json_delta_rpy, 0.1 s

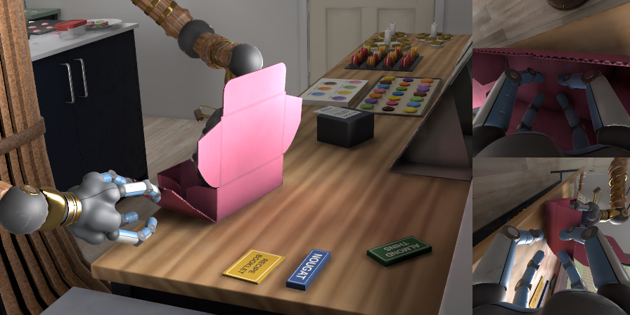R 557 -285 868, 24 91 -35, 74 6 67, 50, tips 0 -35 179, 35 0 179, 0 34 179, -35 0 179. L 621 -27 828, -9 -33 -94, -51 82 -24, 46, tips 0 31 177, 34 0 178, 0 -35 179, -33 -2 178. Base. Camera 1238 -1340 1411, -38 86 -34, 92 39 -5

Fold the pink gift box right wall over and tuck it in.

{"right": {"position": {"x": 0.5, "y": -0.1, "z": -0.3}, "grip": 0.26}, "left": {"position": {"x": 0.4, "y": -0.1, "z": -0.3}, "grip": 0.26}}
